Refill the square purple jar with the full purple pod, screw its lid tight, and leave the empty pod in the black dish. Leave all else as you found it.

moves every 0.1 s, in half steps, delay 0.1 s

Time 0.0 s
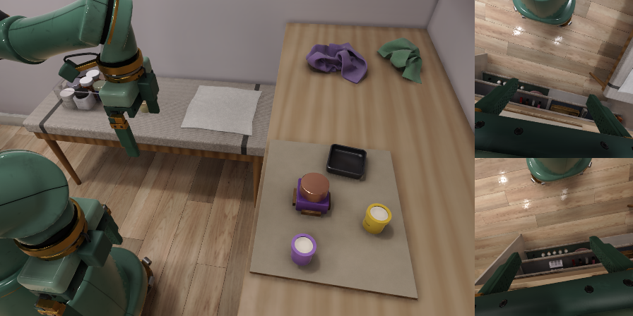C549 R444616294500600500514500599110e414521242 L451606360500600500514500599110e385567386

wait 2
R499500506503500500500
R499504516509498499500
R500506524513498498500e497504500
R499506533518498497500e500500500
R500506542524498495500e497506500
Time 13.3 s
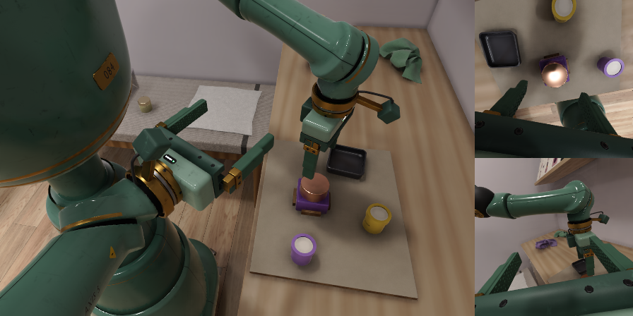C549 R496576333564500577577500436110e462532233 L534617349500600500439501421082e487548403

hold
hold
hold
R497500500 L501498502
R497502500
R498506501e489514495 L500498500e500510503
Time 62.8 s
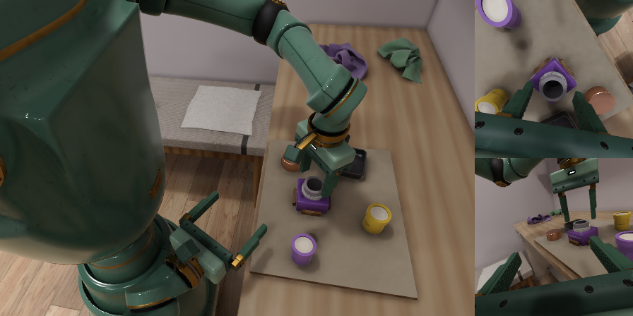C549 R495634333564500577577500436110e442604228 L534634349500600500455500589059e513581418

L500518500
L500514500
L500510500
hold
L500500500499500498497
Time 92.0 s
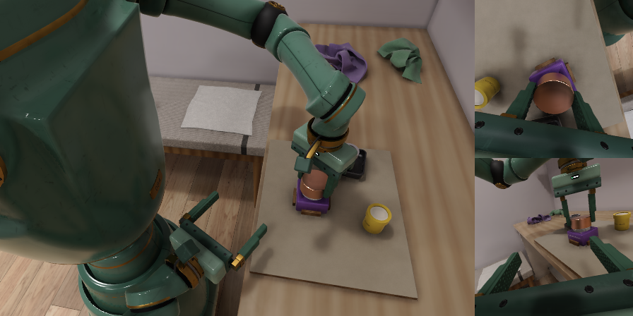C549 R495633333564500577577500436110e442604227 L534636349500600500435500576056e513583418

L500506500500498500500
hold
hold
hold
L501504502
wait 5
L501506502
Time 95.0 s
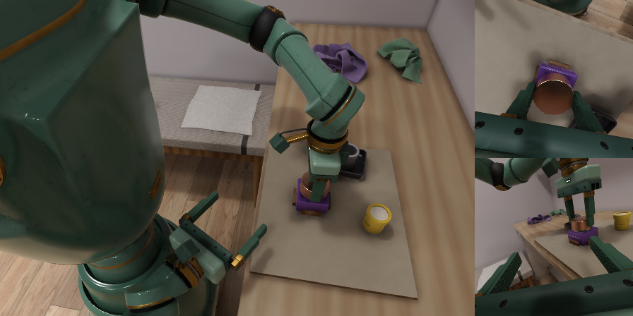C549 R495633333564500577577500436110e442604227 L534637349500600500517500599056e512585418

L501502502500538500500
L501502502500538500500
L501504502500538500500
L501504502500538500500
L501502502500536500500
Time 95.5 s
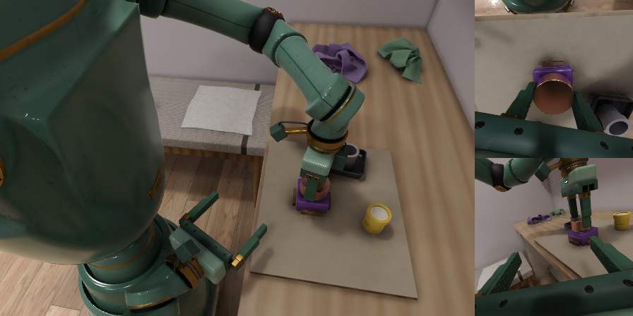C549 R495633333564500577577500436110e442604227 L534637349500600500550500587056e511586417

L501502502500536500500
L501504502500538500500
L501504502500538500500
L501502502500536500500
L501502502500528500500
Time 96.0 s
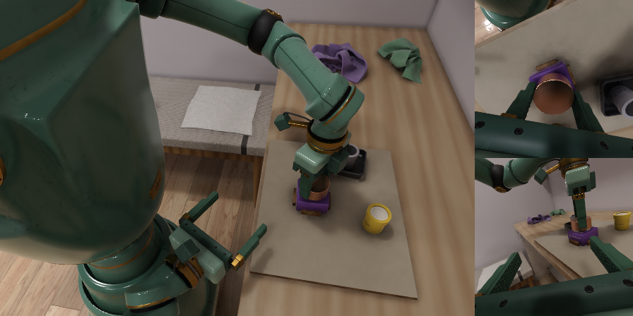C549 R495633333564500577577500436110e442604227 L534637349500600500576500565056e511587417

L500502500500514500500
hold
hold
L501502502498510501500
L501502502500524500500
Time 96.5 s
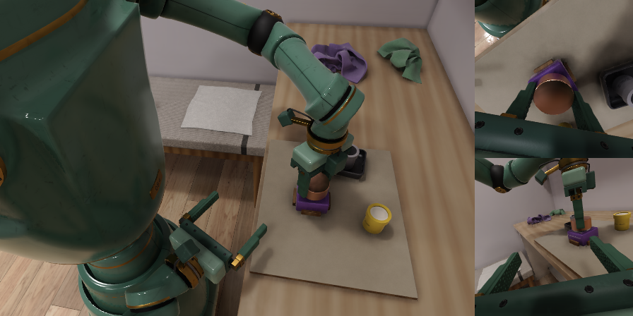C549 R495633333564500577577500436110e442604228 L534637349500600500582500557056e511587417

L500504500500534500500
L500502500500538500500
L500502500500540500500
L501502502500540500500
L501504502500538500500
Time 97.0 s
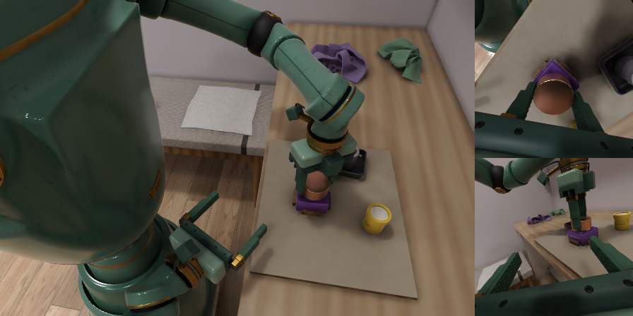C549 R495633333564500577577500436110e442604228 L534637349500600500596500527056e510588417

L500504500500538500500
L500502500500538500500
L500502500500540500500
L500504500500540500500
L500504500500538500500
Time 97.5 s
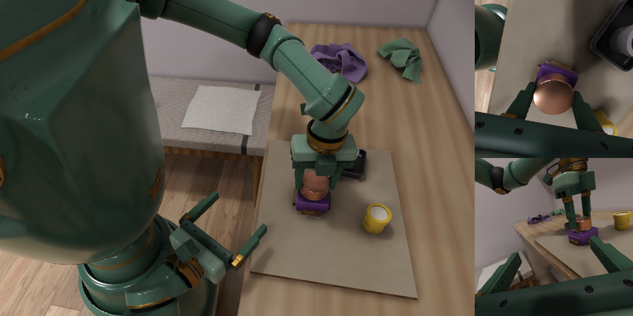C549 R495633333564500577577500436110e442604227 L534637349500600500600500491056e510588417

L500502500500538500500
L500502500500540500500
L500502500500540500500
L500502500500538500500
L500504500500538500500
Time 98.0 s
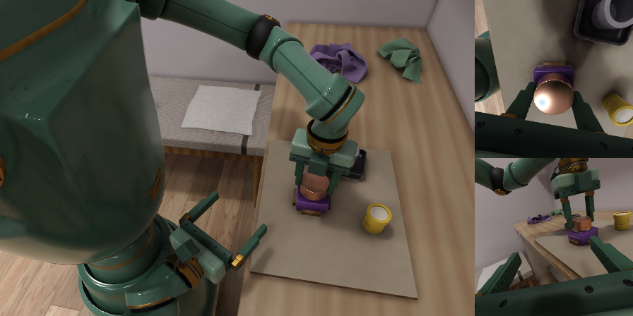C549 R495633333564500577577500436110e442604227 L534637349500600500590500456056e510589417

L500504500500540500500
L500502500500540500500
L500502500500538500500
L500504500500538500500
L500504500500538500500
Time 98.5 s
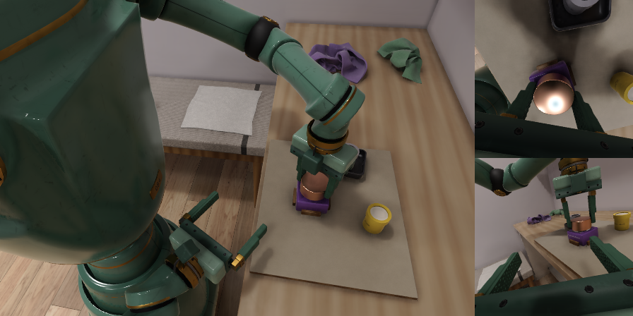C549 R495633333564500577577500436110e442604227 L534637349500600500568500427056e509590416

L500502500500540500500
L500502500500540500500
L500502500500540500500
L500504500500538500500
L500504500500538500500
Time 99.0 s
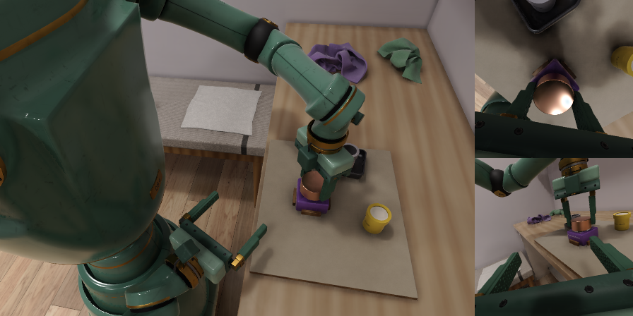C549 R495633333564500577577500436110e442604227 L535637349500600500537500407056e509591416

L500502500500540500500
L500502500500540500500
L500502500500538500500
L500504500500538500500
L500504500500540500500
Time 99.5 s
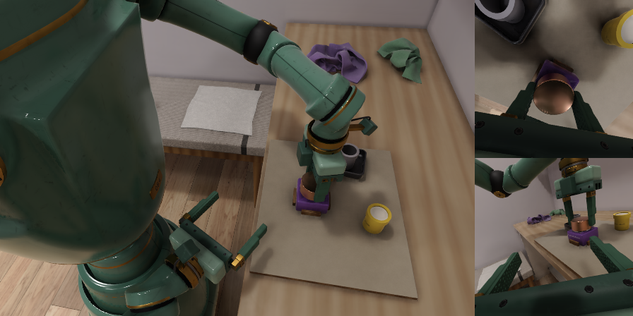C549 R495633333564500577577500436110e442604228 L535637349500600500502500400056e508592416

L500502500500540500500
L500502500500538500500
L500504500500538500500
L500504500500540500500
L500502500500540500500
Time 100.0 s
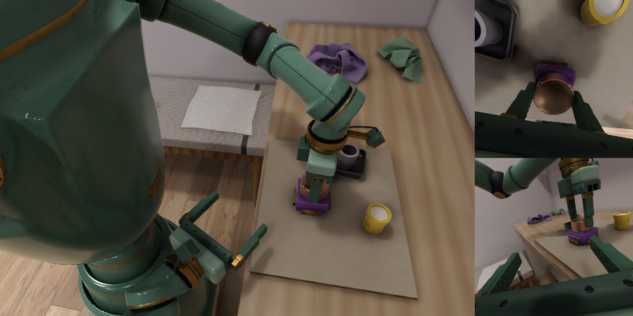C549 R495633333564500577577500436110e442604228 L535637349500600500466500406056e508592415

L500502500500538500500
L500504500500538500500
L500502500500538500500
L500502500500538500500
L500502500499540498500
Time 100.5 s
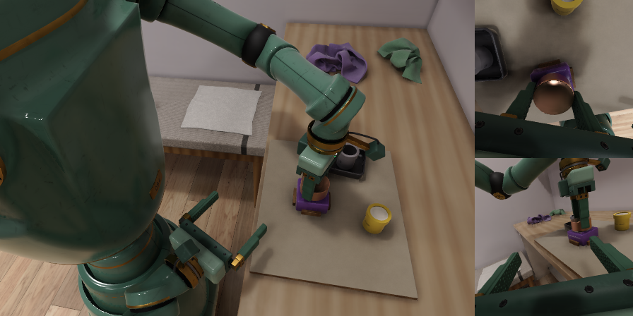C549 R495633333564500577577500436110e442604227 L535637349500600500435500424056e507593415

L500504500499540498500
L500504500500538500500
L500502500500538500500
L500502500500540500500
L500504500500540500500
